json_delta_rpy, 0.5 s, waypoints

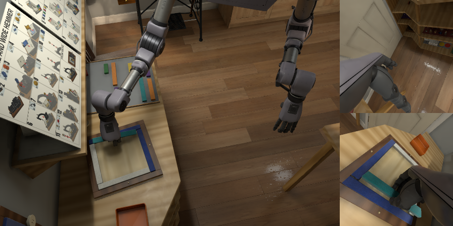R 515 -382 863, -20 -27 -94, 75 57 -32, 21, tips 15 29 125, 22 65 125, 5 64 126, -12 41 60, -27 38 55. L 223 299 915, -38 0 -92, -92 -1 38, 96, tips 15 12 123, 26 -105 124, 5 -106 125, -16 -106 122, -40 -102 103. Base. Camera 976 65 1881, -53 -20 -82, -32 95 -3

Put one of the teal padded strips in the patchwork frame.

{"right": {"position": {"x": 2.7, "y": 1.0, "z": -2.1}, "rotation": {"roll": 0.4, "pitch": 0.6, "yaw": 0.8}, "grip": 0.06, "thumb": {"thumb_x": 0.8, "thumb_y": 6.9, "thumb_z": -1.6}, "index": {"index_x": 0.0, "index_y": -2.0, "index_z": -0.8}, "middle": {"middle_x": 0.0, "middle_y": -4.0, "middle_z": -1.3}, "ring": {"ring_x": 0.1, "ring_y": -0.4, "ring_z": 0.3}, "little": {"little_x": 0.2, "little_y": 0.1, "little_z": -0.1}}, "base": {"forward": 0.1, "left": 0.0, "turn_left": 0.0}}
